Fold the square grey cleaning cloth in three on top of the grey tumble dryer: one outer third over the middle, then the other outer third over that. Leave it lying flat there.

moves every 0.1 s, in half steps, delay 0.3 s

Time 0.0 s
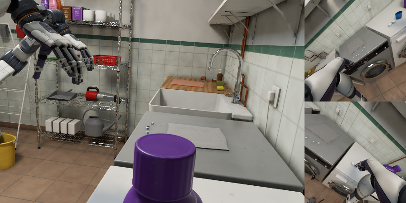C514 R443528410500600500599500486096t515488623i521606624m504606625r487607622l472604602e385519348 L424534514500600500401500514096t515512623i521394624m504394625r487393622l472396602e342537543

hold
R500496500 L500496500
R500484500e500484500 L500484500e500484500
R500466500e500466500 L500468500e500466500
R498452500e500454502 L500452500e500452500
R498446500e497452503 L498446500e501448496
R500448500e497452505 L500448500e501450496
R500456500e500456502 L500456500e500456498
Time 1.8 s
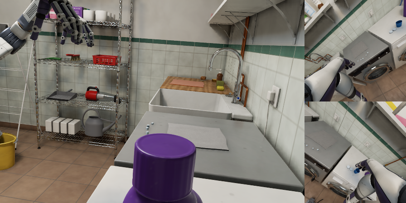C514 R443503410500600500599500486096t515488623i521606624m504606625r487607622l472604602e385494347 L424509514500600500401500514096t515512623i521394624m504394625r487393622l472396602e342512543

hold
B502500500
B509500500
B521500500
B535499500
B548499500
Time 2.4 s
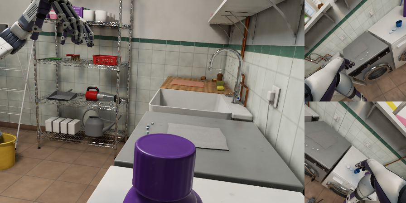C514 R443503410500600500599500486096t515488623i521606624m504606625r487607622l472604602e386494348 L425509514500600500401500514096t515512623i521394624m504394625r487393622l472396602e343512542

B557499500
B562499500
B564499500
B564498501
B560498501
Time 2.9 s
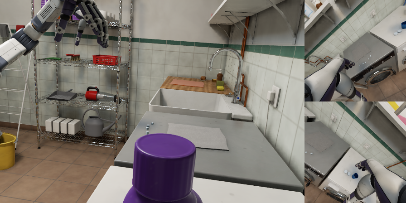C514 R466503406500600500599500486096t515488623i521606624m504606625r487607622l472604602e411494344 L447509511500600500401500514096t515512623i521394624m504394625r487393622l472396602e368512538

B553499500
B542500500
B530500500
B516499500
B505499496
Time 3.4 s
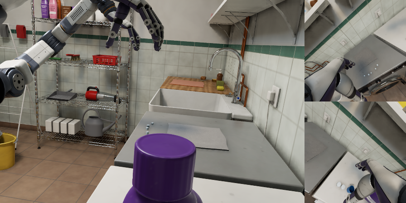C514 R497504401500600500599500486096t515488623i521606624m504606625r487607622l472604602e440494339 L479509505500600500401500514096t515512623i521394624m504394625r487393622l472396602e397512534

B499500487
B499501473
B500500459
B500500446
B500500436
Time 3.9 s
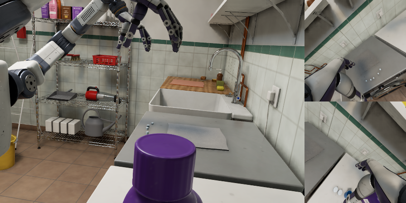C514 R501503398500600500599500484096t515488623i521606624m504606625r487607622l472604602e442494336 L485509502500600500401500516096t515512623i521394624m504394625r487393622l472396602e406512532

B501500428
B501500425
B500500424
B500500426
B500500431
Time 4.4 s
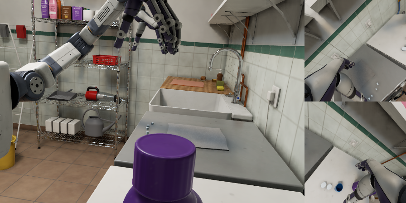C514 R498503368500600500593500463096t515488623i521606624m504606625r487607622l472604602e424494320 L505509473500600500407500537096t515512623i521394624m504394625r487393622l472396602e435512519

B500500439
B500500449
B500500463
B500500477
hold
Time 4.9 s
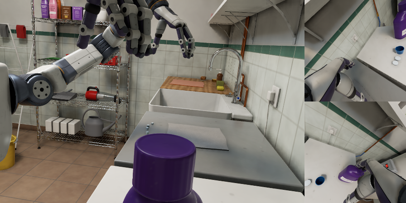C514 R485503336500600500581500441096t515488623i521606624m504606625r487607622l472604602e403494308 L518509436500600500420500559096t515512623i521394624m504394625r487393622l472396602e461512499

hold
L501502504t500499500i500501500m500501500r500501500l500501500 B500500500
L503512521500498500500t500489501i500512501m500512500r500512500l500509505
L507524539500494500500t500488501i500515501r500512500l500508504
L510534554500492500500t500486501i500513500m500512500r500511500
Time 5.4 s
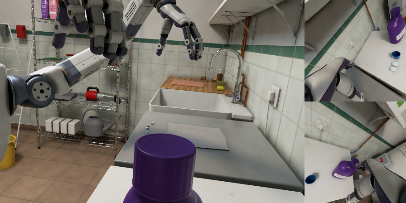C514 R481503330500600500577500436096t515488623i521606624m504606625r487607622l472604602e400494307 L520509428500600500423500564096t515512623i521394624m504394625r487393622l472396602e465512495

L512540562500492500500t500487500i500512500m500512500r500512500l501511503
L513544567502492500500t500488500i500512500m500512500r500512500l500513502
L511544566502490500500t500488500i500511500m500512500r500512500l500512500
L510544562502490500500t500496500i500505500m500505500r500505500
L509542560500492500500t500497500i500503500m500505500r500505500
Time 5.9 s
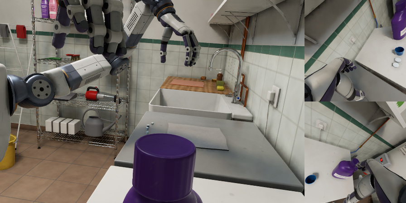C514 R481503330500600500577500436096t515488623i521606624m504606625r487607622l472604602e399494307 L522516440500600500420500560064t515492625i521415625m504413625r488412622l473412610e468529499

L508538553502492500500t500497500i500501500e516568485
Re500500500 L507534547502492500500t500495500i500503500r500503500e496542501
L505530540502494500500t500498500i500501500m500501500e485526513
Re500492492 L504532544502492500500i500499500e483532510
L506542546502492500500i500499500e483540510
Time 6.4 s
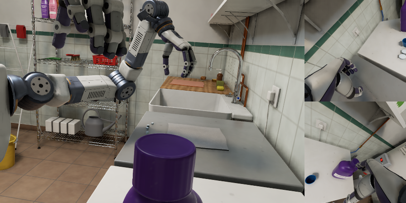C514 R481504329500600500577500436096t515488623i521606624m504606625r487607622l472604602e399495308 L525527454500600499415500553045t515484625i521424625m504423625r488422622l473422609e474549495

L512542556500490500500e481540510
L512560564500488500500e475556509
L509566566500486500500e469556511
L506568563502486500500e459552517
L507568559502486500500e456544521
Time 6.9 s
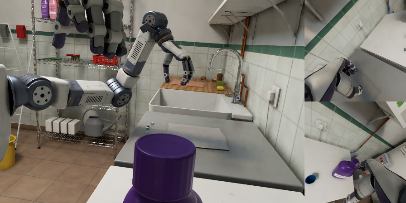C514 R481503329500600500577500436096t515488623i521606624m504606625r487607622l472604602e399494307 L527537467500600500412500547044t515482625i521424625m504423625r488423622l473422609e469560498

L510562556500486500500e454536520
L509560549500486500500
L506562545500486500500
L505562538500488498500
L506558534502488499500
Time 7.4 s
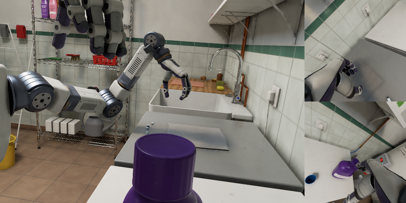C514 R481503329500600500577500436096t515488623i521606624m504606625r487607622l472604602e399494307 L529553482500600499406500535044t515482625i521424625m504424625r488423622l473422609e459571502

L505556530502488500500
L505554524500488500500
L504550517500490500500
L503546515500490500500e473522500
L501542513500490500500
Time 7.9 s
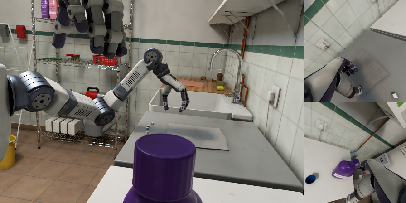C514 R481503329500600500577500436096t515488623i521606624m504606625r487607622l472604602e399494307 L530569492500600500403500524044t515482625i521424625m504424625r488423622l473422609e452581502

L500540510500490500500
L501536506500492500500
L501528504
L500516502500498500500
hold
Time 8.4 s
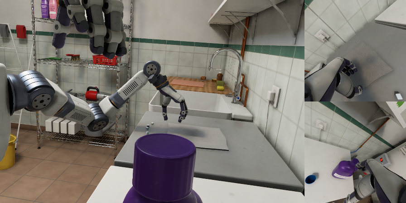C514 R481503329500600500577500436096t515488623i521606624m504606625r487607622l472604602e399494307 L531580495500600500401500516044t515482625i521424625m504424625r488423622l473422609e447586501

hold
L496512499499500494500
L494526501498500489500
L494532501498500489500
L494528499498500489500
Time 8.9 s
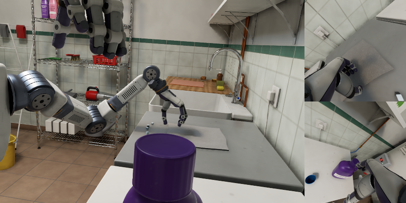C514 R481503329500600500577500436096t515488623i521606624m504606625r487607622l472604602e399494307 L531583495500600500401500514044t515482625i521424625m504424625r488423622l473422609e445589500

L496524499
L498520500
L502514500
L502510500
L500506500
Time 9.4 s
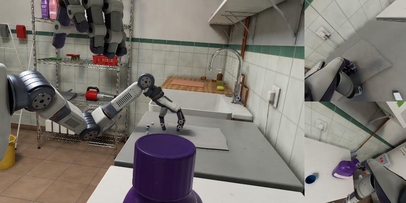C514 R481503329500600500577500436096t515488623i521606624m504606625r487607622l472604602e399494307 L530590495508600499401508514044t515482625i521424625m504424625r488423622l473422609e439595497

L500506500
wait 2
L504506501t500495500i500505500m500505500r500505500l500506500
L506504499500500502500
L508504500501500504500i500505500m500505500r500505500
L509504498i500502500m500501500r500506500l500505500
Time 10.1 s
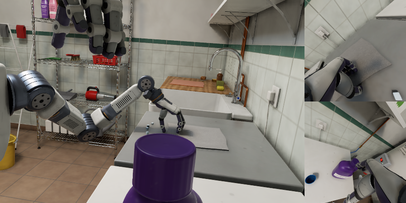C514 R481503329500600500577500436096t515488623i521606624m504606625r487607622l472604602e399494307 L530591495508600499401508514043t515482624i521424625m504424625r488423622l473422609e439596497

Lt501488498i500506499m500503499r500506500l500505500
Lt502480495i500510498m500505499r500505500l500505500
L502502500t501483496m500505499r500503500
Lt500493498i500506499r500503500l500503500
Lt499501501m500503500r500504500l500504500
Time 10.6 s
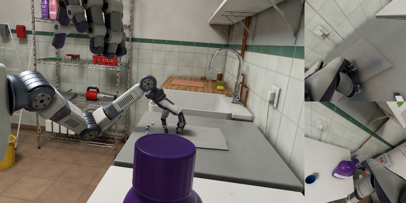C514 R481503329500600500577500436096t515488623i521606624m504606625r487607622l472604602e399494307 L531591495506600499401506514027t516473624i521432625m504430625r488433622l473431609e440595498

Lt499504501i500501500
Lt499504502i500500501r500503500l500503500
Lt499504502
Lt500498500i500502500m500502500r500502500
L502504500t500496499i500503499m500503500r500502500l500502500
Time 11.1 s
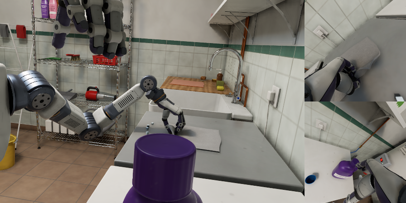C514 R481503329500600500577500436096t515488623i521606624m504606625r487607622l472604602e399494307 L531591495506600499401506514014t516466622i521438624m504435624r488439622l473437609e441594498

L506504501t500498500i500502500r500502500
L506502499t500501500i500501500m500501500
L506502499r500501500l500501500
Lr500501500l500502500
Lt500501501
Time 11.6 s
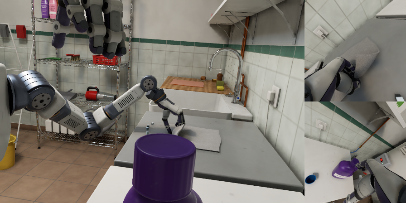C514 R481503329500600500577500436096t515488623i521606624m504606625r487607622l472604602e399494307 L532591495506600499401506514013t516466623i521439625m504438624r488442622l472440609e441594498

Lm500500501
Li500499501
Lr500501500
hold
Li500501500m500501500r500502500l500501500
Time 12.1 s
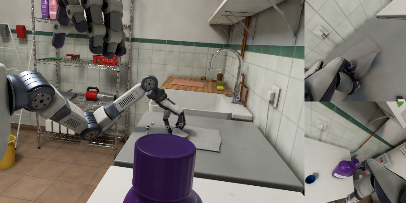C514 R481503329500600500577500436096t515488623i521606624m504606625r487607622l472604602e399494307 L532591495506600499401506514014t516468624i521440625m504438625r488443622l472442609e441594498

hold
L502502500t500496499i500503499m500502499
L502500500500500502500t500492498i500504499m500503499
hold
L502500500500500502500
L502500500501500502500i500503499r500501500l500501500
Lt500495499m500502500
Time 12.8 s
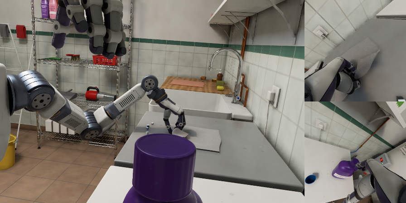C514 R481503329500600500577500436096t515488623i521606624m504606625r487607622l472604602e399494307 L533591495505600499401505514009t516465623i521442625m504440625r488445622l472443609e442593498

hold
Lm500502500
Lt499496499i500502500r500501500l500501500
Li500503500
Lm500503499l500501500
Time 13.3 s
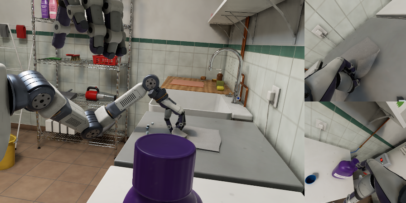C514 R481503329500600500577500436096t515488623i521606624m504606625r487607622l472604602e399494307 L533591495504600500401504514005t517462623i521444625m504441625r488446622l472444609e442593498

Lt499495499i500503499r500501500l500501500
Lt499492498i500504499m500504499l500502500
L500498500t500485494i499508497m500506498r500501500
L500496498500500502500t501483493i499510496m501507497r500501500
L500492498499500504500t501482493r500501500
L502488499501500506500r500501500
L504484499501500506500i499511496
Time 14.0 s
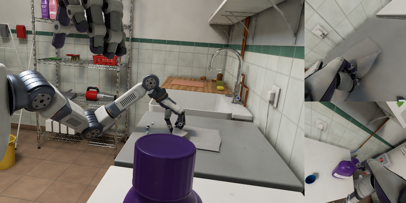C514 R481503329500600500577500436096t515488623i521606624m504606625r487607622l472604602e399494307 L533590495504600500401504514002t517461623i521444625m504444625r488448622l472446609e443592498

L505480497502500509500m500506498r500501500l501501500
L505478497502500509500
L506476499502500511500
L508476500501500513500
L511476498501500513500
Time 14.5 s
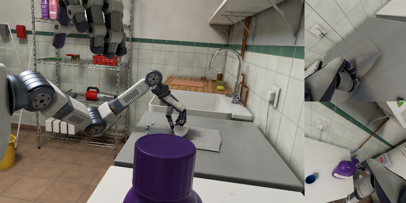C514 R481503329500600500577500436096t515488623i521606624m504606625r487607622l472604602e399494307 L533586494497600501401497514001t517460623i520444625m504444624r488449622l473447609e447587500

L511478496502500511500
L511482496502500509500
L507490497503500507500
Lt501482492
hold
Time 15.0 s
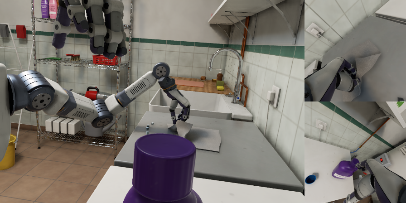C514 R481503329500600500577500436096t515488623i521606624m504606625r487607622l472604602e399494307 L535581494487599502402487514001t517461623i520444625m504445624r488449622l473447609e454579502

hold
Li500512496
hold
hold
Lr500501500
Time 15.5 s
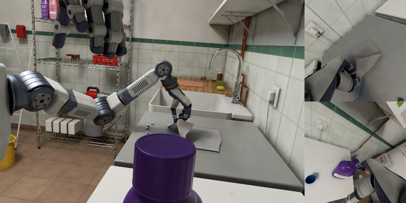C514 R481503329500600500577500436096t515488623i521606624m504606625r487607622l472604602e399494307 L536580494486599502402486514001t517461623i520444625m504445624r488449622l473447609e454578502

Ll500501501
L504498499502500500500
L509494498508502502500
L513492497513502505500
L515494495515504506500
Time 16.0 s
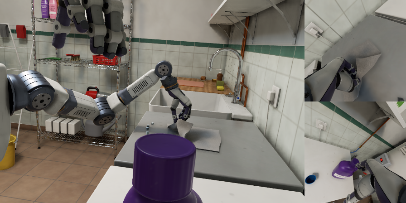C514 R481503329500600500577500436096t515488623i521606624m504606625r487607622l472604602e399494307 L536580494486599503402486514001t517461623i520445625m504445624r488450622l473448610e454578502

L517494496515504506500
L517494496516502504500
L517494496516502504500t501481492
L517496496513504505500
L520496494513504505500
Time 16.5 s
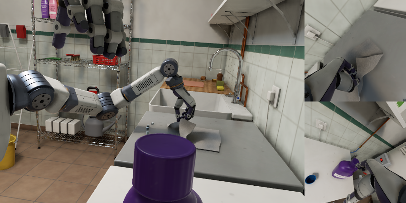C514 R481503329500600500577500436096t515488623i521606624m504606625r487607622l472604602e399494307 L540578493482597516403480514001t517461623i520445625m504445624r488450622l473448610e458571502

L518498494514502503500
L518498492516502504500
L518498492515504506500
L520500492515504506500
L520500492514504503500
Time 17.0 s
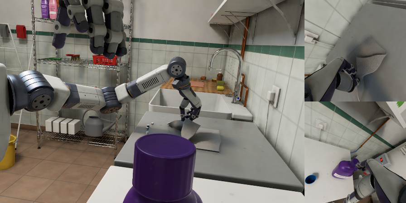C514 R481503329500600500577500436096t515488623i521606624m504606625r487607622l472604602e399494307 L544577492479594528404474514001t517461623i520445625m504445624r488450622l473448610e462564502

L514500493510502502500
hold
hold
hold
hold
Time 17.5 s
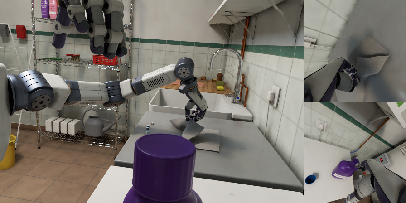C514 R481503329500600500577500436096t515488623i521606624m504606625r487607622l472604602e399494307 L548577491476589538406469513001t517461623i520445625m504445624r488450622l473448610e466558501

hold
hold
hold
hold
L510500494503502503500
L517502490507502506500
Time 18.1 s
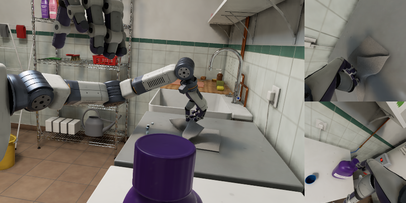C514 R481503329500600500577500436096t515488623i521606624m504606625r487607622l472604602e399494307 L548577491476590538406469513001t517461623i520445625m504445624r488450622l473448610e466558501

L518502486508502508500
L516504485506502508500
L514504485507502506500
L514504485507502506500
L512504482507502506500
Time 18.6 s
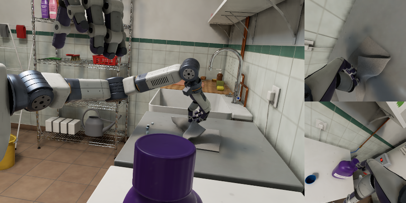C514 R481503329500600500577500436096t515488623i521606624m504606625r487607622l472604602e399494307 L551578489472586542408464513001t517461623i520445625m504445624r488450622l473448610e469551499

L510506482507504506500
L510508482509504506500
L508506481507502506500
L505504487
L501502494501500502500
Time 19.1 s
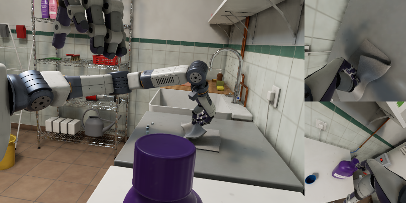C514 R481503329500600500577500436096t515488623i521606624m504606625r487607622l472604602e399494307 L554579485469582549410458513001t517461623i520445625m504445624r488450622l473448610e474544496

hold
hold
hold
hold
hold
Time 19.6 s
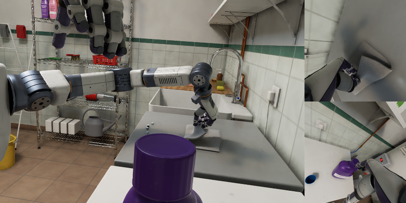C514 R481503330500600500577500436096t515488623i521606624m504606625r487607622l472604602e399494307 L555579483467580551411456512001t517461623i520445625m504445624r488450622l473448610e475541495

hold
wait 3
L495498495502502500500
L488498491504502501500
L484500488506502501500
L485502486506502501500
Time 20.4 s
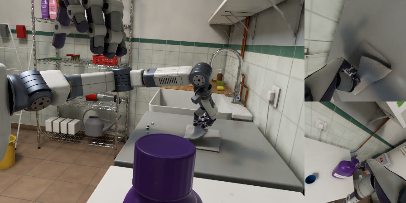C514 R481503329500600500577500436096t515488623i521606624m504606625r487607622l472604602e399494307 L554579483468580551411456512001t517461623i520445625m504445624r488450622l473448610e475541495

L487502487505504503500
L488502489505504503500
L488504491506502501500
L487506493506502501500
L491504494
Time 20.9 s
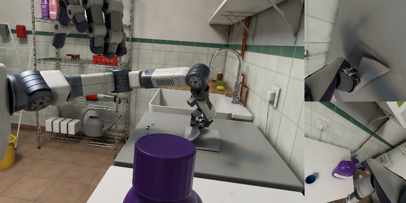C514 R481503329500600500577500436096t515488623i521606624m504606625r487607622l472604602e399494307 L551579480468577556412454513001t517461623i520445625m504445624r488450622l473448610e474542495

hold
hold
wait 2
L495494503500500502500
L489488504499498504500
L485484503499498506500
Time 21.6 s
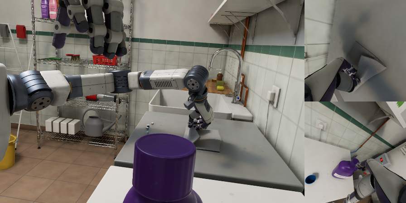C514 R481503329500600500577500436096t515488623i521606624m504606625r487607622l472604602e399494307 L549580479468575558413453512001t517461623i520445625m504445624r488450622l473448610e474543496

L485484503499500506500
L485486505499500506500
L485488505499498506500m500505498
L483488504499498506500
L483490504
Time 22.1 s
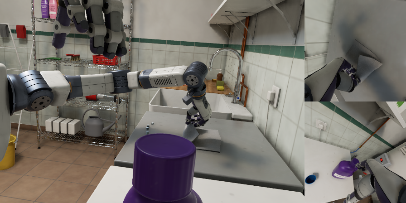C514 R481503329500600500577500436096t515488623i521606624m504606625r487607622l472604602e399494307 L545577480465574557415450512001t517461623i520445625m504445624r488450622l473448610e473544496

L489494504500498502500
L495498503500498502500
L500500500
hold
hold
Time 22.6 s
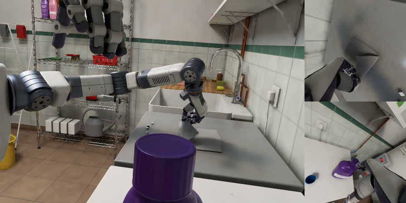C514 R481503330500600500577500436096t515488623i521606624m504606625r487607622l472604602e399494307 L542575481461574556416447512001t517461623i520445625m504445624r488450622l473448610e473545497

hold
hold
hold
hold
hold
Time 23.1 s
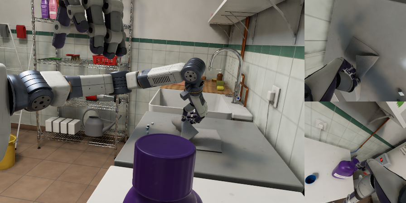C514 R481503329500600500577500436096t515488623i521606624m504606625r487607622l472604602e399494307 L542575481461573556416447511001t517461623i520445625m504445624r488450622l473448610e473545497

hold
hold
hold
hold
hold
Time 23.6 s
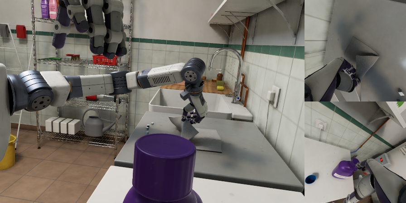C514 R481503329500600500577500436096t515488623i521606624m504606625r487607622l472604602e399494307 L542575481461573556416447511001t517461623i520445625m504445624r488450622l473448610e473545497

hold
hold
hold
hold
hold
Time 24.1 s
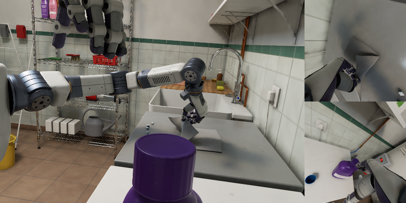C514 R481503329500600500577500436096t515488623i521606624m504606625r487607622l472604602e399494307 L542575481461573556416447511001t517461623i520445625m504445624r488450622l473448610e473545497

hold
L496504493500500502500
L491508488501500504500
L487512485
L489514485501500504500
L491518486501500506500
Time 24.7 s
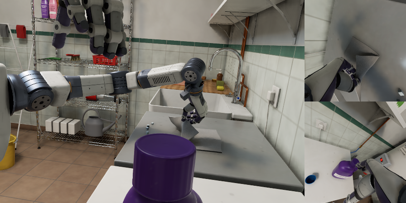C514 R481503330500600500577500436096t515488623i521606624m504606625r487607622l472604602e399494307 L541575480461573556416446512001t517461623i520445625m504445624r488450622l473448610e473545497

L493520488501500506500
L492522490501500506500
L494520492
L497512495500500502500
hold
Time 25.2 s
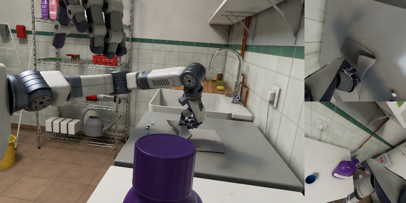C514 R481503329500600500577500436096t515488623i521606624m504606625r487607622l472604602e399494307 L539580476457571556419442511001t517461624i520445625m504445624r488450622l473448610e473545496

hold
hold
hold
hold
hold
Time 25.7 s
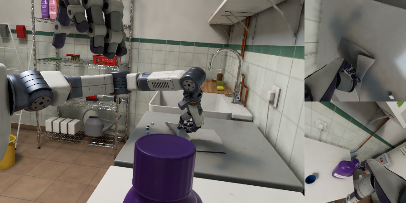C514 R481503329500600500577500436096t515488623i521606624m504606625r487607622l472604602e399494307 L538582475456570556420441511001t517461624i520445625m504445624r488450622l473448610e473545496

L507502497502506500500
L514502493502512500500
L516504492504514501500
L516506492504514499500
L514508493504514499500
L514508495502514500500
L514510495502514500500
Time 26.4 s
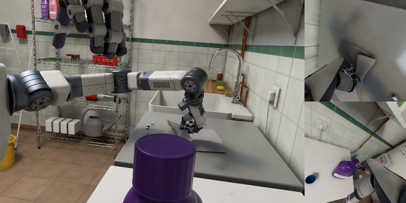C514 R481503329500600500577500436096t515488623i521606624m504606625r487607622l472604602e399494307 L541582474461569561421441516001t517461624i520445625m504445624r488450622l473448610e475542495

L512510494502514499500
L510512494502514499500
L507514496502514500500
L505510497
hold
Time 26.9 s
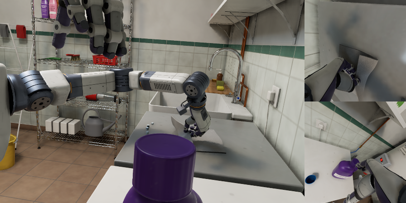C514 R481503329500600500577500436096t515488623i521606624m504606625r487607622l472604602e399494307 L545584473469567567423441524001t517461623i520445625m504445624r488450622l473448610e475541494

hold
hold
hold
hold
L500500500502500500500
